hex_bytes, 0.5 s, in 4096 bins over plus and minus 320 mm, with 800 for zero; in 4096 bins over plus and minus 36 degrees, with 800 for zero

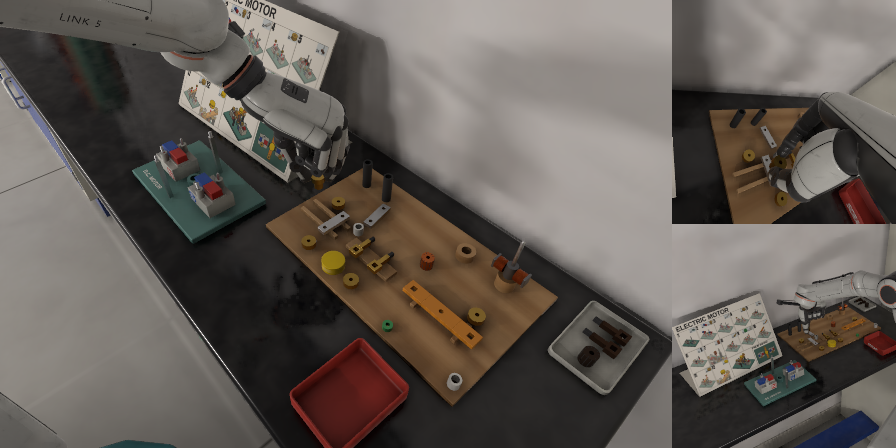R -36 487 580, 6 100 0, 100 -6 -8, 7, tips 22 46 176, 23 85 177, 9 64 90, -15 61 80, -32 59 72. Base. Camera 606, -1 73 69, 100 1 0

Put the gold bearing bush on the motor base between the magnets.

8EF4B47B9800800800FFF800800800800800800800800800800800800800800800800800800
